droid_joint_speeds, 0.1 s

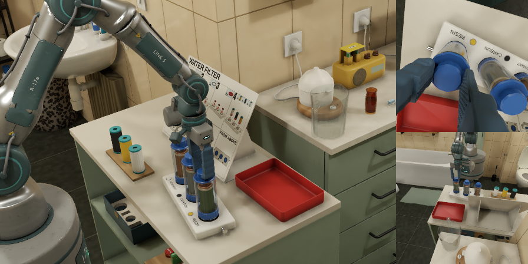R joints -18 31 114 0 35 -3, 499 148 966, 0 0 -100, -36 93 0, 37. Torso joints 245. Base. Camera 394 -1164 1838, 7 86 -50, 99 -14 -10

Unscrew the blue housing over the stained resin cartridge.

[0.04, -0.06, 0.12, 0.02, -0.06, -2.29, 0.70, 0.000, 0.000, 0.000, 0.00]
